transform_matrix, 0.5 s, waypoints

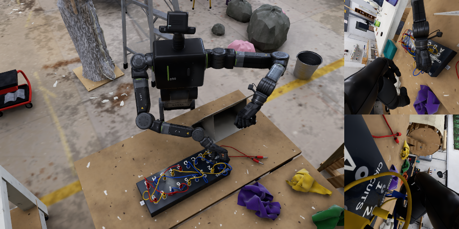R 521 192 107, 84 7 -54, -8 100 0, 3, tips 18 33 107, 18 57 108, 7 45 62, -10 42 56, -22 42 51. L 434 299 335, 41 11 -91, -27 96 0, 17, tips 17 -24 106, 17 -69 108, 6 -43 74, -10 -40 67, -22 -39 59. Base. Camera 1167 -92 1365, -64 2 -77, 7 100 -3
right matrix: -0.542 -0.083 0.836 0.521 -0.047 0.997 0.068 0.192 -0.839 -0.003 -0.544 0.107; gripper: 0.003; thumb: 0.018 0.033 0.107; index: 0.018 0.057 0.108; middle: 0.007 0.045 0.062; ring: -0.010 0.042 0.056; little: -0.022 0.042 0.051
left matrix: -0.875 -0.265 0.406 0.434 -0.241 0.964 0.110 0.299 -0.421 -0.001 -0.907 0.335; gripper: 0.017; thumb: 0.017 -0.024 0.106; index: 0.017 -0.069 0.108; middle: 0.006 -0.043 0.074; ring: -0.010 -0.040 0.067; little: -0.022 -0.039 0.059
base: 0.000 0.000 0.000

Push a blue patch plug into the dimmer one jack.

right matrix: -0.542 -0.082 0.836 0.516 -0.047 0.997 0.068 0.191 -0.839 -0.003 -0.544 0.104; gripper: 0.000; thumb: 0.020 0.051 0.096; index: 0.022 0.039 0.097; ring: -0.011 0.042 0.057; little: -0.021 0.041 0.052
left matrix: -0.872 -0.266 0.412 0.434 -0.240 0.964 0.114 0.299 -0.427 0.001 -0.904 0.335; gripper: 0.018; middle: 0.006 -0.043 0.075; little: -0.021 -0.039 0.059
base: 0.001 0.000 -0.001
